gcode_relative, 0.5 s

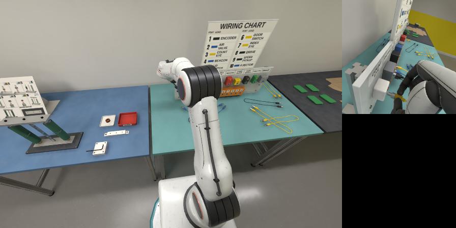R 755 -54 993, 32 -4 -95, -11 -99 0, 0, tips 25 50 155, 26 79 157, 9 64 89, -14 61 80, -31 59 72. Base. Head -8 49. Camera 20 146 1594, 65 -9 -75, -14 -99 0

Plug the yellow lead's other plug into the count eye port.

G91 G1 X-2.1 Y1.0 Z0.0
